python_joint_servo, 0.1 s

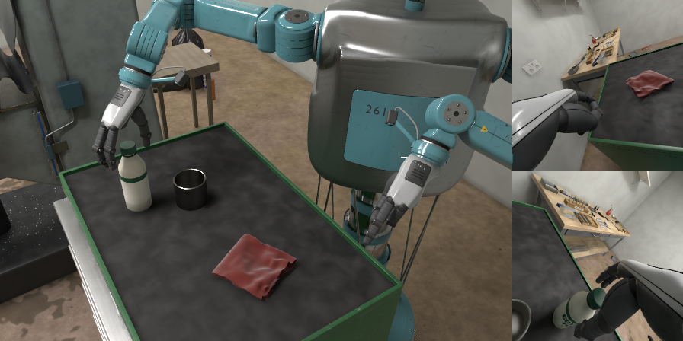R joints 83 109 -73 120 73 -63 40, 363 -531 143, 0 0 -100, 92 -39 0, 80, tips 15 -1 124, 21 94 125, 4 95 125. L joints 71 23 -70 126 41 -93 85, 405 -14 100, -4 -25 -97, -98 18 0, 0, tips 33 -78 95, 29 -110 121, 5 -40 64. Torso joints 359. Camera 1059 -100 687, -78 -18 -61, -23 97 0
right.servo_j([1.446, 1.903, -1.275, 2.101, 1.281, -1.096, 0.696])
right.gripper.move(0.080)
right.move_thumb(0.015, -0.001, 0.124)
right.move_index(0.021, 0.094, 0.125)
right.move_middle(0.004, 0.095, 0.125)
left.servo_j([1.241, 0.395, -1.221, 2.207, 0.715, -1.629, 1.475])
left.gripper.move(0.000)
left.move_thumb(0.033, -0.078, 0.095)
left.move_index(0.029, -0.110, 0.121)
left.move_middle(0.005, -0.040, 0.064)
torso.move(0.359)

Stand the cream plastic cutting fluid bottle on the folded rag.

right.servo_j([1.458, 1.905, -1.374, 2.111, 1.216, -1.025, 0.731])
right.move_middle(0.004, 0.094, 0.125)
left.servo_j([1.239, 0.396, -1.223, 2.206, 0.713, -1.626, 1.475])
left.move_index(0.029, -0.110, 0.122)
